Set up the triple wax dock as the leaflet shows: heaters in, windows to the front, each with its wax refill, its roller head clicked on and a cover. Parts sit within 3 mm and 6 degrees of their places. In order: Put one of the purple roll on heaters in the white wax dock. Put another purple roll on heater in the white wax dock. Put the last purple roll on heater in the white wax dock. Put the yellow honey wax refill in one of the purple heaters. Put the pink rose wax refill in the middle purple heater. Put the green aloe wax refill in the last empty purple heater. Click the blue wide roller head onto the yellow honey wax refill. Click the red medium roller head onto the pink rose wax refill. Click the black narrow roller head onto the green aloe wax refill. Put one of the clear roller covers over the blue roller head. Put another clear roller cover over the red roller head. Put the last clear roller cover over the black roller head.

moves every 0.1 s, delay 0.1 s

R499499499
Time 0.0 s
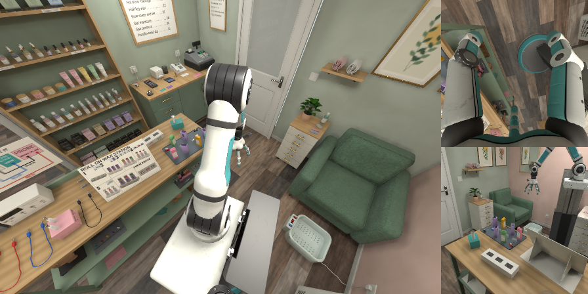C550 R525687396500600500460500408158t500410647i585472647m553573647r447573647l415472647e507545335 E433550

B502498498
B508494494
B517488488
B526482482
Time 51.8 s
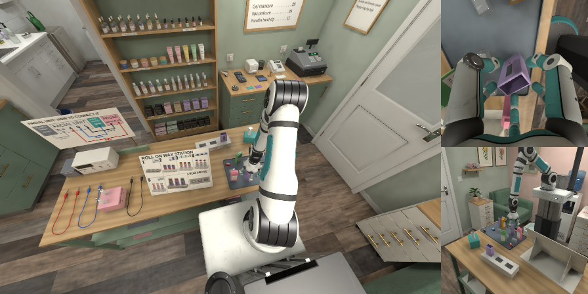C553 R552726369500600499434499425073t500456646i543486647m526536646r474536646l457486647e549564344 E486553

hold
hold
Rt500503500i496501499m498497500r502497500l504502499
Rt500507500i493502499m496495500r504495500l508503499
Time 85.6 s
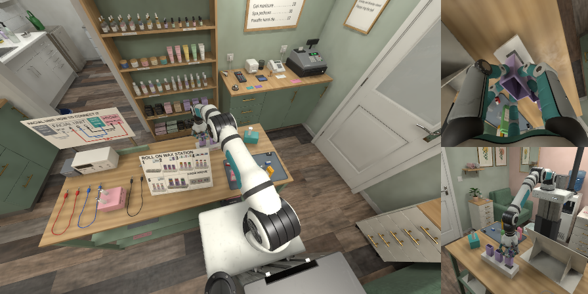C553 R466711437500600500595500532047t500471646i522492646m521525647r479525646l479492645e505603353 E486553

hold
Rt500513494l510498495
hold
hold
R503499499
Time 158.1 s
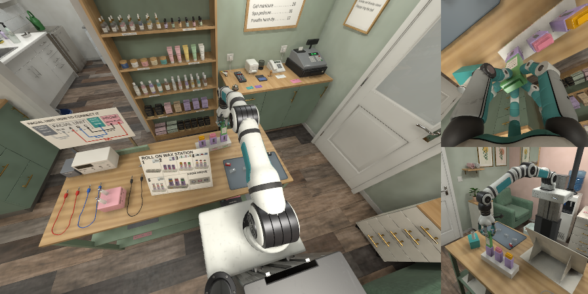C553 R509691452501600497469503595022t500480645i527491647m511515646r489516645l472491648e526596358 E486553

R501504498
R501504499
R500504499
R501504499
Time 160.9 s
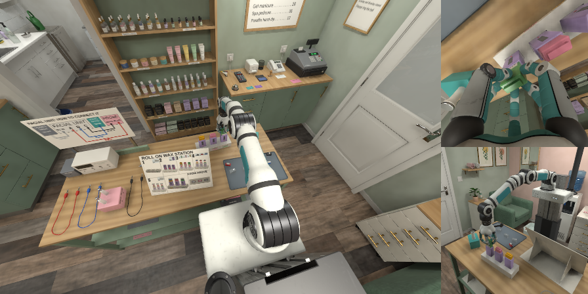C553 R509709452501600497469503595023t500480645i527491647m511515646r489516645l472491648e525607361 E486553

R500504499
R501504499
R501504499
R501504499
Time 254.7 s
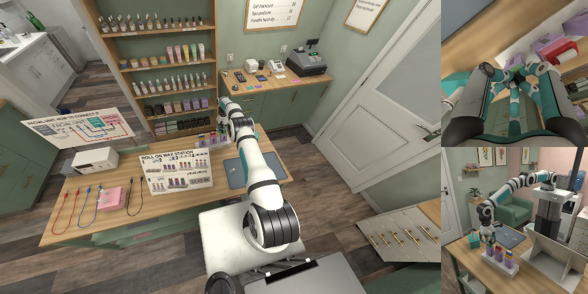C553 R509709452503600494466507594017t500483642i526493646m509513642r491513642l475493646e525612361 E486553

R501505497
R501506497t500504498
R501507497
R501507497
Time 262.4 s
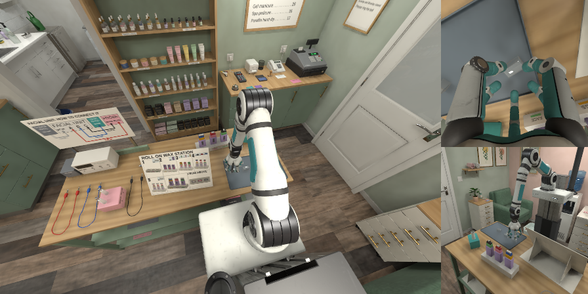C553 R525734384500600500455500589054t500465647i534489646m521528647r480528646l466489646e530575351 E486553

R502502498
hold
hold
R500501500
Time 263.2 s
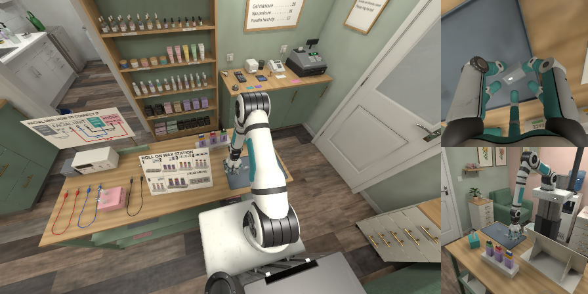C553 R525739384500600500455500589054t500465647i534489646m521528647r480528646l466489646e530578353 E486553

R500512500501500500500
R500510499
R500506500
hold
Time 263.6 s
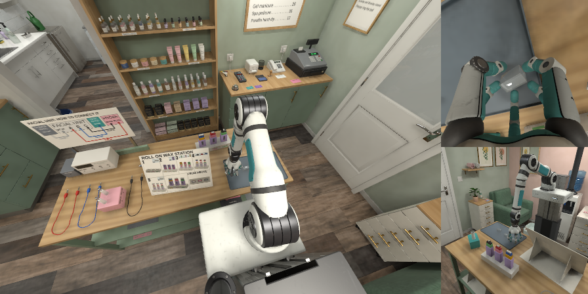C553 R525744384500600500455500589054t500465647i534489646m521528647r480528646l466489646e529583355 E486553

hold
hold
Rt500504500i498500500m498497500r502498500l502501500
Rt500507500i494501500m496494500r504495500l506502500
Rt500510500i491503500m494492500r506492500l509503500
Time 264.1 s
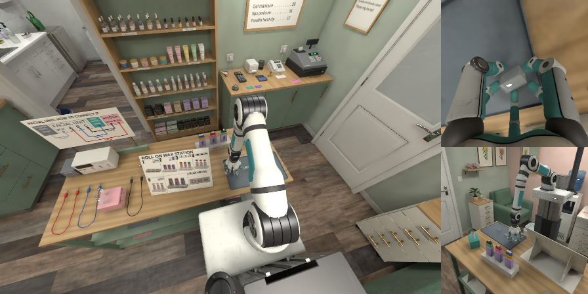C553 R525744384500600500455500589052t500466647i533489646m520527647r480528646l467489646e529584355 E486553

Rt500511500i490503500m493491500r507491500l511504500
Rt500511500i501500500m493490500r507490500l499500500
Rt500501499i497500499m499498499r501499499l503501498
Rt500500498i492502496m498497497r501498497l508502496
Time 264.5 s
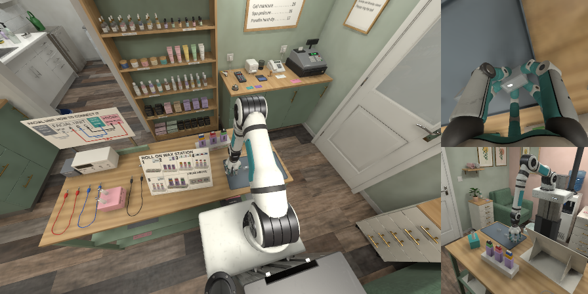C553 R525744384500600500455500589027t500479647i530491647m513518647r487518647l470491648e529584355 E486553

Rt500502496i487504494m496495494r503495494l513503494
Rt500505497i487504495m495494495l513503495
Rt500504498r503495497l513503495
Rm497496497
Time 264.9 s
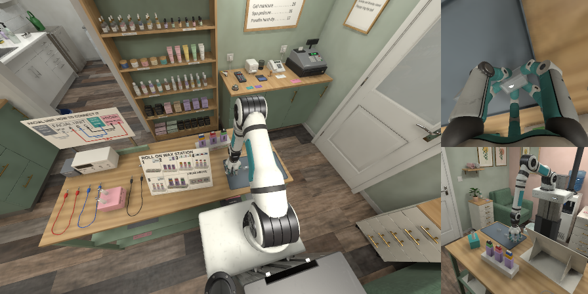C553 R525744384500600500455500589024t500479644i528492646m511516644r488516643l471492646e529584355 E486553

Rt500502499
hold
R501496499m498495498
R500490499i487503495
R500481499
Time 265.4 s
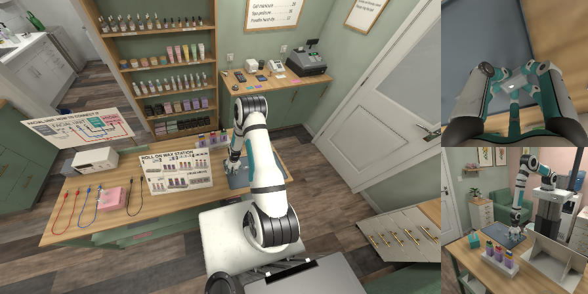C553 R525743384500600500455500589024t500479644i528492646m511516644r488516643l471492646e529583355 E486553

R499472500
R497468504r502497499
R493467509500501500500
R489469515
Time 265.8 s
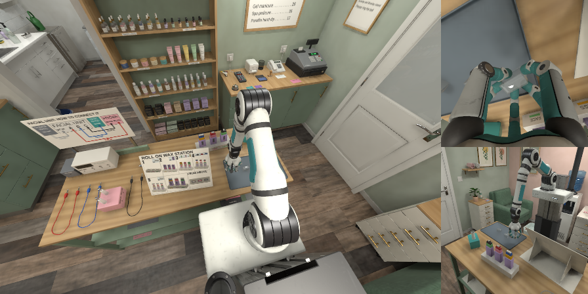C553 R523731385500600501455499590025t500479644i528492646m511516644r488516643l471492646e529574351 E486553

R485472521499502500500r502496498
R483475524499503500500
R481476526500503500500
R481477526500502500500
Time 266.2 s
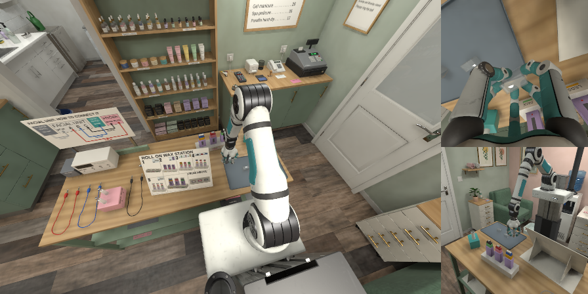C553 R516720394500600500458500591024t500479644i528492646m511516644r488516644l471492646e527568346 E486553

R481477526500502500500
R481476525500503500500
R481476525500503501500
R479476524499502501500
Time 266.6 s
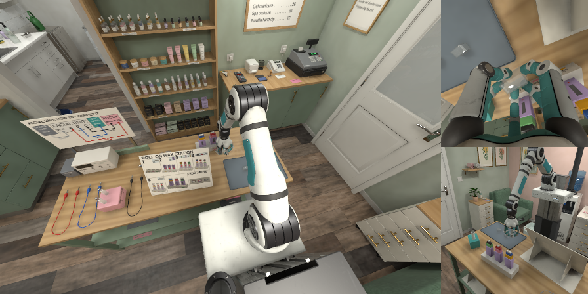C553 R508710406501600500462500593024t500479644i528492646m511516644r488516644l471492646e524567345 E486553

R475477521498502500500
R472479520498503499500
R470480519497503499500
R470481519497502499500
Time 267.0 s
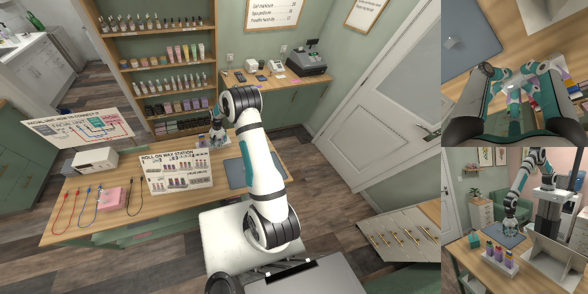C553 R496700415501600497466503594024t500479644i528492646m511516644r488516644l471492646e519569345 E486553

R470483519497502500500
R471486519497502500500
R471489521498501500500m499496498
R471494523499501500500i487503494
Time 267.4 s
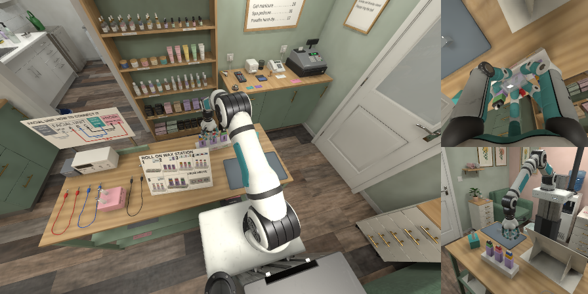C553 R482694424502600492469508595024t500479644i528492646m511516644r488516643l471492646e514576347 E486553

R471500523
R473504522
R477506521
R483509516
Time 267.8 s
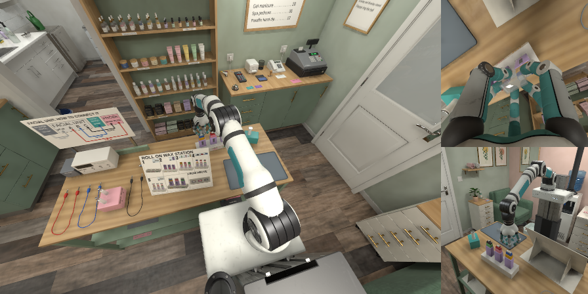C553 R470694434502600491469509595024t500479644i528491646m511516644r488516643l471492646e508592352 E486553

R492511509
R498509503
hold
hold
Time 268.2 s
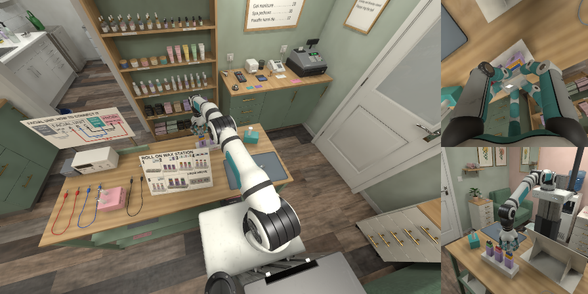C553 R466699438502600491469509595024t500479644i528491646m511516644r488516643l471492646e505606354 E486553

hold
hold
R502500500l514503494
R503501501
R503501501
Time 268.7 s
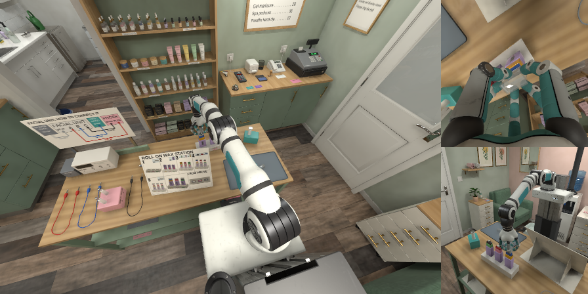C553 R466699438502600491469509595024t500479644i528491646m511516644r488516643l471492646e505606354 E486553

R502501500499500500500l513503495
R502501499
R502501499
R502500499
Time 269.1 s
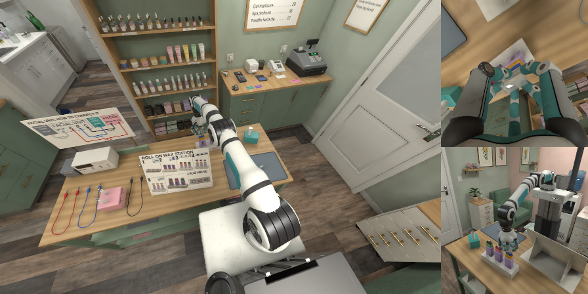C553 R466700439502600490469510595024t500479644i528491646m511516644r489516643l471492646e505610355 E486553

R502501498i487504495
R502501498
R502502499
R502502499
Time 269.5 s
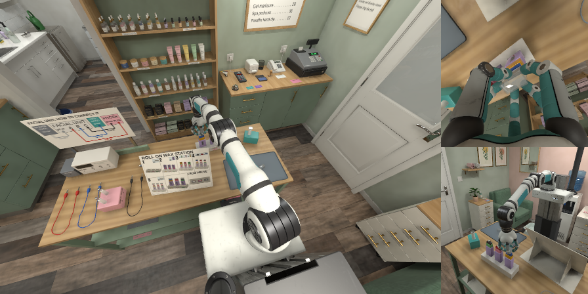C553 R466701439502600490469510595024t500479644i528492646m511516644r489516643l471492646e506610355 E486553

R501502499
R501501499
R501502498
R501502498r501496498
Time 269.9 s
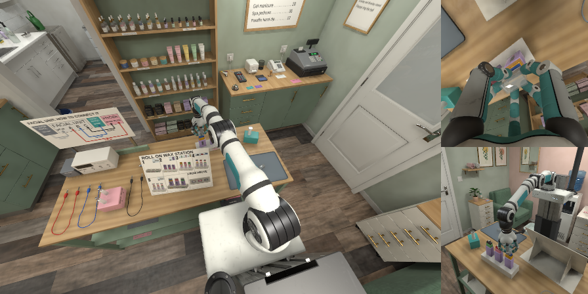C553 R466702439502600490469510595024t500479644i528492646m511516644r489516643l471492646e505612355 E486553

R502502498
R502501498
R502501499
hold
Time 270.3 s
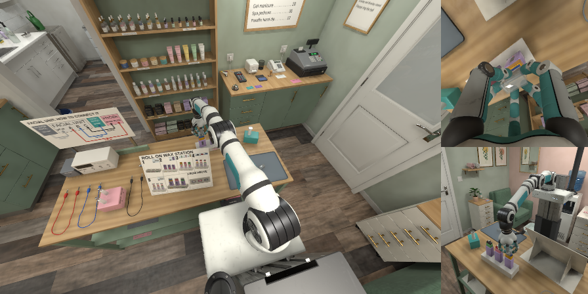C553 R466703439502600490469510595024t500479644i528492646m511516644r488516643l471492646e505613355 E486553

R502501498m500496498
R502501498i487503494
R502502498
R502502499
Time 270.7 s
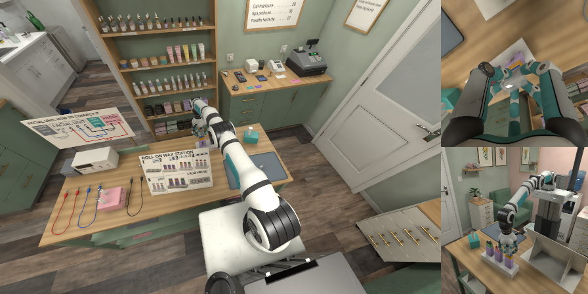C553 R466704439502600490469510595024t500479644i528492646m512516644r489516643l471492646e505614355 E486553

R502499499
Rt500501500
Rm500496499
hold
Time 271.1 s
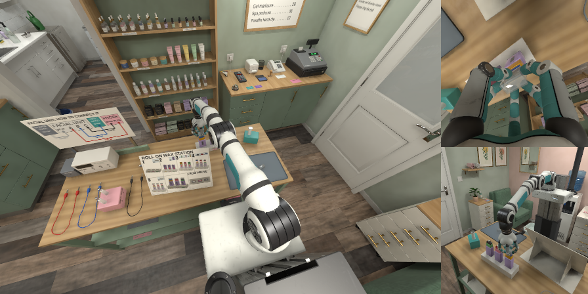C553 R466704439502599490469510595024t500480644i528492646m512516644r489516643l471492646e505614355 E486553

R501499498
Rm499496499
hold
R502498499
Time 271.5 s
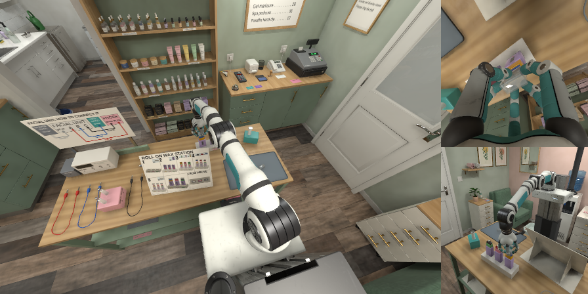C553 R466704439502600490469510595024t500479644i528491646m512516644r489516643l471492646e505614355 E486553

R502497499t500502499
R502496498l514504494
R502495497
R501497497
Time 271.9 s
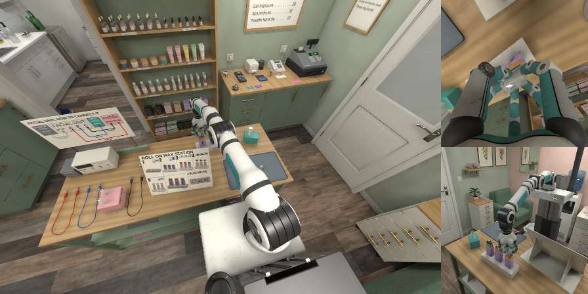C553 R466703439502600490469510595024t500479644i528491646m512516644r489516643l471492646e505613355 E486553

Rl514503494
hold
R502500499
hold
